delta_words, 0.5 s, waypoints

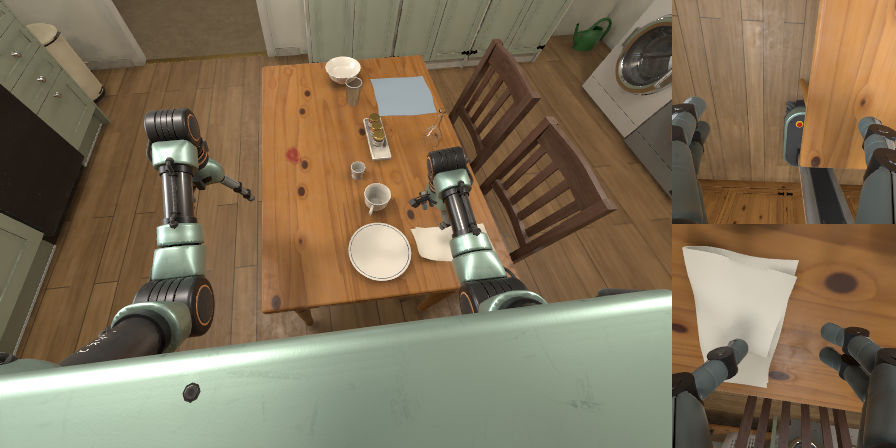R 295 723 416, 21 98 0, -35 7 94, 62, tips 0 -40 145, 12 39 146, -12 39 146. L -296 605 393, 0 100 0, 99 0 12, 126, tips 0 75 145, 12 -74 147, -12 -74 147. Camera 1555, 0 88 47, 100 0 0

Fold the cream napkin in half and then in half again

R right 30 down 8 near 13 tipnear 4 ccw 35 tipleft 5 open 12t500493500i500507500m500507500 L right 1 tipaway 0
